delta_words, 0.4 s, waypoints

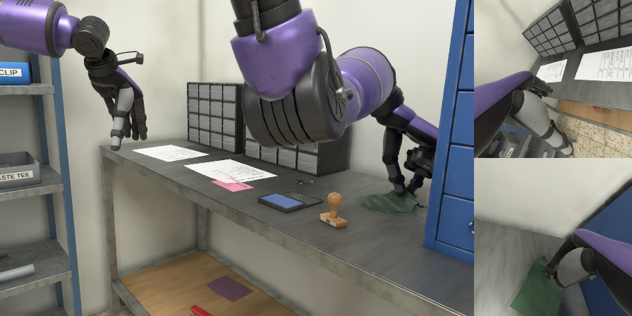R 461 287 939, 0 100 0, 100 0 9, 0, tips 27 71 215, 29 95 217, 12 79 110, -18 75 98, -39 73 89. L -347 199 1160, 0 100 0, -11 0 -99, 168, tips 26 19 216, 37 -182 218, 7 -183 219, -22 -184 213, -49 -181 180. Camera 1207, 0 22 98, 100 -1 0

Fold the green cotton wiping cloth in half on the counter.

R left 2 up 27 away 1 tipaway 0t501514495i502487495m500500500r500500500l501500500 L right 0 tipaway 0
